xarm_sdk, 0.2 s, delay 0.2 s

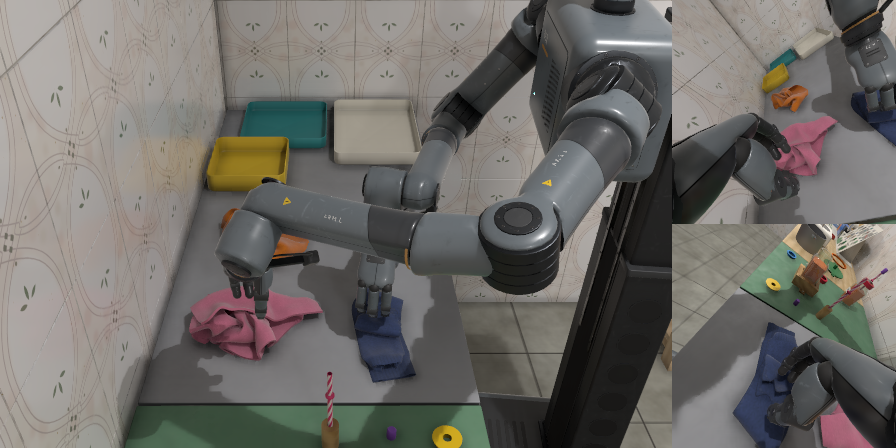R 389 140 885, -2 -25 -97, 11 96 -25, 43, tips 17 17 124, 26 77 125, 6 76 124, -15 76 121. L 592 301 1003, 0 -1 -100, -34 94 -1, 36, tips 17 -21 123, 26 -73 125, 6 -73 125, -15 -73 121. Base. Camera 379 1099 1734, 8 -81 -58, -99 -10 0
right.set_servo_cartesian([388.9, 139.9, 885.0, -165.4, 0.6, 173.6])
right.set_gripper_position(380)
right.move_thumb(16.8, 17.0, 123.7)
right.move_index(26.3, 76.8, 124.6)
right.move_middle(5.6, 76.0, 124.2)
right.move_ring(-15.2, 75.7, 120.9)
left.set_servo_cartesian([591.8, 301.1, 1002.5, -179.6, -0.2, -160.1])
left.set_gripper_position(317)
left.move_thumb(16.7, -20.9, 123.3)
left.move_index(25.9, -73.0, 124.8)
left.move_middle(5.6, -73.3, 124.6)
left.move_ring(-14.9, -73.1, 121.0)
base.move(0.0, 0.0, 0.0)

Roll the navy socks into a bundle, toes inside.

right.set_servo_cartesian([385.4, 96.2, 887.8, -176.4, 0.4, 166.5])
right.move_thumb(16.7, 16.5, 123.8)
right.move_index(26.4, 76.8, 124.5)
right.move_middle(5.6, 76.6, 124.4)
right.move_ring(-15.4, 75.8, 120.9)
left.set_servo_cartesian([591.6, 301.0, 1002.6, -179.7, -0.2, -160.1])
left.set_gripper_position(315)
left.move_thumb(16.7, -20.7, 123.3)
left.move_index(26.0, -72.4, 125.0)
left.move_middle(5.6, -73.5, 124.6)
left.move_ring(-14.7, -72.9, 121.0)
